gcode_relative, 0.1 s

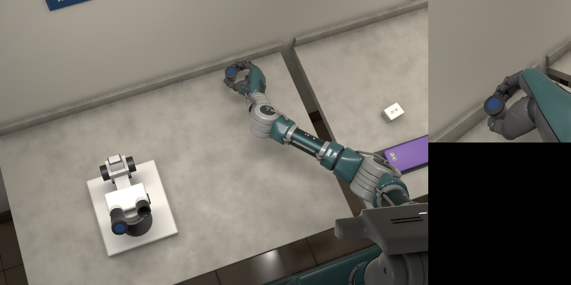R 736 -38 891, 68 45 -58, 59 -81 6, 30, tips 14 23 124, 24 68 126, 6 69 125, -10 42 56, -22 41 51. Base. Camera 50 321 2373, 32 -15 -94, -35 -94 3

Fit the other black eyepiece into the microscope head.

G91 G1 X-3.2 Y3.4 Z2.3 A-0.5 B-0.2 C0.7 S15.6
